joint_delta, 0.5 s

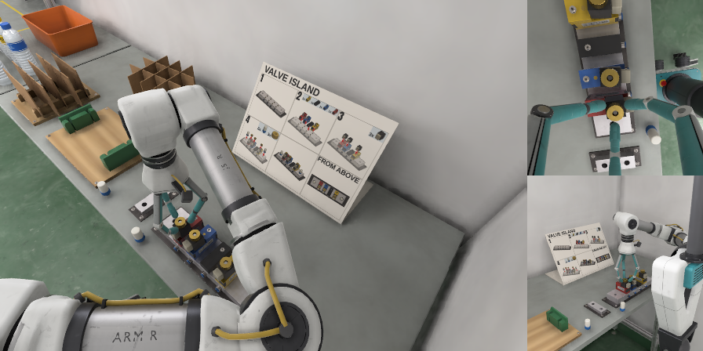R joints 81 50 -63 123 -88 109 110, 381 -153 110, -1 0 -100, -79 62 1, 31, tips 0 -22 199, 20 11 200, -19 11 200. Torso joints 299. Base. Camera 215 -532 696, 51 42 -75, 65 -76 2

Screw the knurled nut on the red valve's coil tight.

R495494506498496509115499t500500500i500500500m500500500
